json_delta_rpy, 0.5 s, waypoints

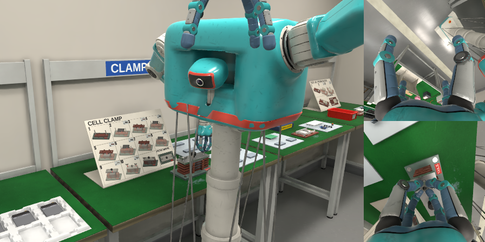R -257 -351 101, -1 0 -100, 92 40 -1, 10, tips 0 -12 123, 12 0 123, 0 11 123, -12 0 123. L 427 335 615, 0 0 -100, 0 -100 0, 126, tips 0 73 123, 73 0 123, 0 -73 123, -73 0 123. Base. Camera 778 636 614, -65 -72 -25, -75 67 2

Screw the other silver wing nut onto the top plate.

{"right": {"position": {"x": 0.5, "y": 0.6, "z": -2.3}, "rotation": {"roll": 0.0, "pitch": -0.2, "yaw": -46.2}, "grip": 0.00, "thumb": {"thumb_x": 0.0, "thumb_y": 9.8, "thumb_z": -5.4}, "index": {"index_x": -17.4, "index_y": 0.0, "index_z": -10.3}, "middle": {"middle_x": 0.0, "middle_y": -16.6, "middle_z": -9.8}, "ring": {"ring_x": 16.2, "ring_y": 0.0, "ring_z": -9.0}}, "left": {"position": {"x": 0.2, "y": 0.2, "z": 0.3}, "rotation": {"roll": -0.1, "pitch": 0.0, "yaw": 0.0}}, "base": {"forward": 0.1, "left": 0.0, "turn_left": 0.0}}
